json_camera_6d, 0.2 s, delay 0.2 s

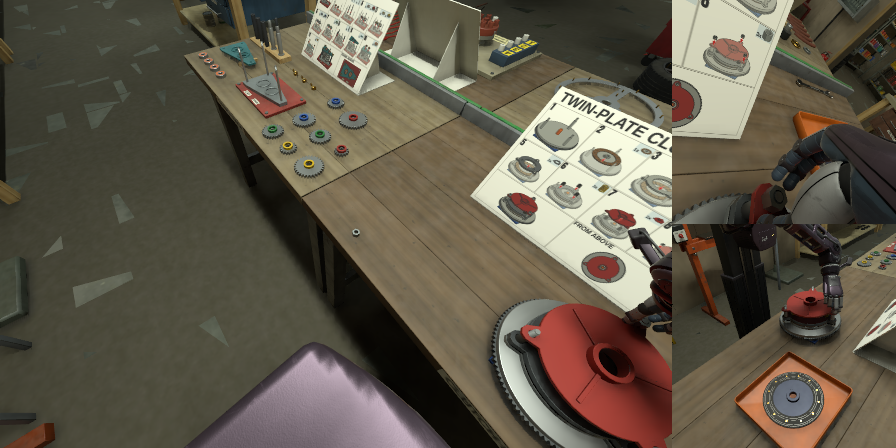R 502 157 442, -1 58 81, 99 12 -8, 28, tips 12 19 104, 20 59 105, 5 60 106, -8 34 55, -18 33 50. Base. Head 50 55. Camera 1429, 0 -57 -82
{"arm": {"position": [0.502, 0.157, 0.442], "rotation": [0.142, -0.805, 0.577, 0.990, 0.121, -0.075], "gripper": 0.028, "thumb": [0.012, 0.019, 0.104], "index": [0.020, 0.059, 0.105], "middle": [0.005, 0.060, 0.106], "ring": [-0.008, 0.034, 0.055], "little": [-0.018, 0.033, 0.050]}, "base": [0.000, 0.000, 0.000], "head": [0.872, 0.958]}

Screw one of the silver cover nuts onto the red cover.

{"arm": {"position": [0.503, 0.158, 0.441], "rotation": [-0.660, -0.618, 0.428, 0.751, -0.533, 0.390], "gripper": 0.028, "thumb": [0.012, 0.019, 0.105], "index": [0.020, 0.059, 0.105], "middle": [0.005, 0.060, 0.105], "ring": [-0.008, 0.034, 0.055], "little": [-0.018, 0.033, 0.050]}, "base": [0.000, 0.000, 0.000], "head": [0.872, 0.958]}
